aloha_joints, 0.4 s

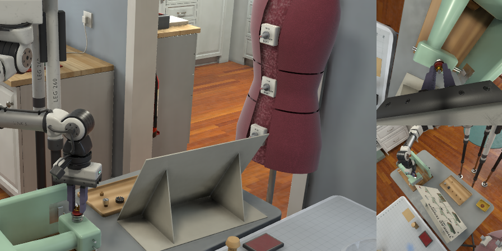R joints 39 82 -87 93 82 -93 -91, 780 70 151, 0 -1 -100, -57 -82 1, 18. Torso joints 664. Base. Camera 2052 -250 901, -84 41 -37, 41 91 7
[0.682, 1.440, -1.524, 1.628, 1.439, -1.630, -1.591, 0.16, 0.664, 0.000, 0.000, 0.000]

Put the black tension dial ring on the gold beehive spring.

[0.683, 1.438, -1.523, 1.629, 1.440, -1.628, -1.591, 0.30, 0.664, 0.000, 0.000, 0.000]
